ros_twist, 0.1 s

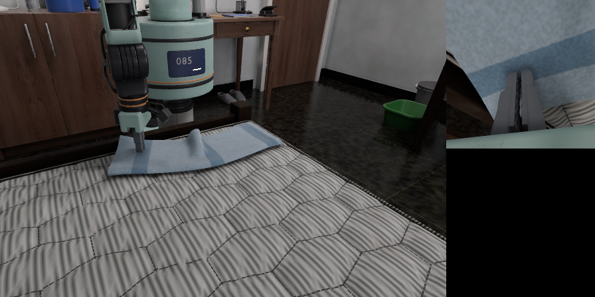R 468 -277 552, 0 0 -100, 84 -55 0, 3. Camera 1078 -413 914, -74 46 -50, 52 86 2

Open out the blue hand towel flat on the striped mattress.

twist: {linear: {x: 0.039, y: -0.048, z: -0.009}, angular: {x: 0.00, y: 0.01, z: 0.28}}
gripper: {position: 0.007}
